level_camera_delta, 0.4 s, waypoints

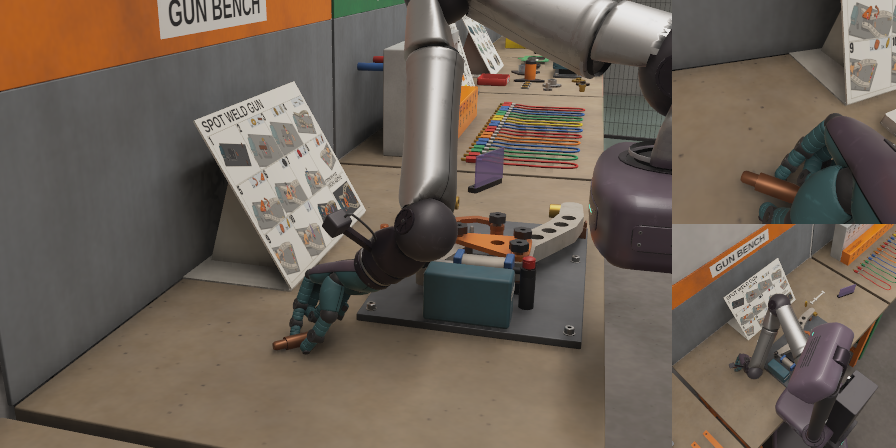R -54 472 931, -46 87 -19, -45 -4 89, 15, tips 17 22 124, 15 61 126, 6 43 74, -10 40 66, -22 39 60. Base. Camera 487, 0 32 95, 100 1 0

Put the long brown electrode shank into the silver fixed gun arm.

R499502500501500500485t499511498i502490497m500500497r500500497l501500497 B500500500
